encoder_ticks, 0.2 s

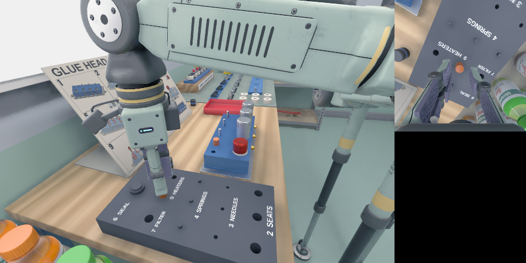R joints -94 106 79 91 -107 -100 149, 590 378 46, -1 0 -100, -50 86 0, 29. Torso joints 588. Base. Camera 434 593 277, 30 -82 -48, -95 -31 -6
980,3252,2952,3085,836,909,3748,29,588,0,0,2048

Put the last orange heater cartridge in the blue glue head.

979,3252,2955,3091,839,915,3746,29,588,0,0,2048
